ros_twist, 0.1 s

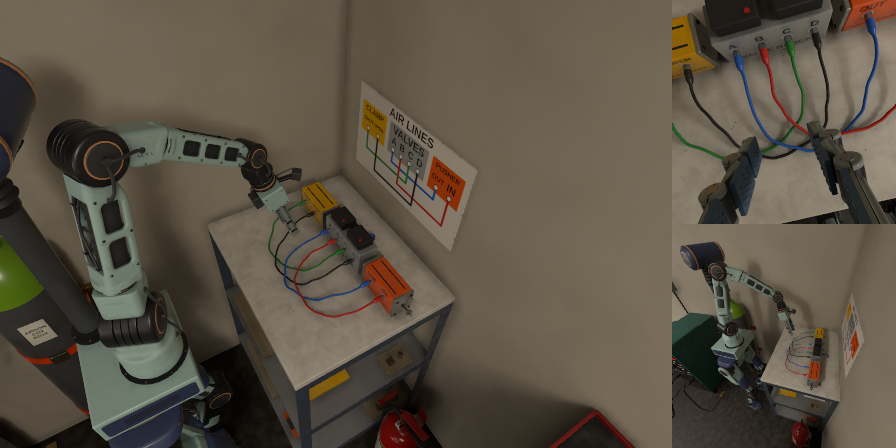R 456 171 1084, 31 0 -95, 1 -100 1, 49. Base. Camera 132 -599 1947, 37 59 -72, 86 -51 2

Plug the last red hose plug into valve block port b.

finished: true
